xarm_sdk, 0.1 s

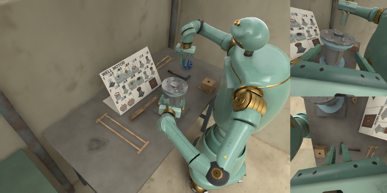R 385 -168 248, -1 0 -100, 99 -16 -1, 20. L 407 119 199, -3 -99 -14, -100 3 0, 108. Base. Camera 374 871 952, 18 -69 -70, -97 -24 -1
right.set_servo_cartesian([384.7, -168.1, 247.7, -179.6, -0.2, 81.1])
right.set_gripper_position(156)
left.set_servo_cartesian([407.2, 119.3, 199.4, -178.7, -82.1, -93.2])
left.set_gripper_position(837)
base.move(0.0, 0.0, 0.0)

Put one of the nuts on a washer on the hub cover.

right.set_servo_cartesian([401.0, -215.7, 230.3, -180.0, 0.1, 84.6])
right.set_gripper_position(179)
left.set_servo_cartesian([407.2, 119.4, 199.5, -178.7, -82.1, -93.3])
base.move(-0.1, -0.1, 0.0)
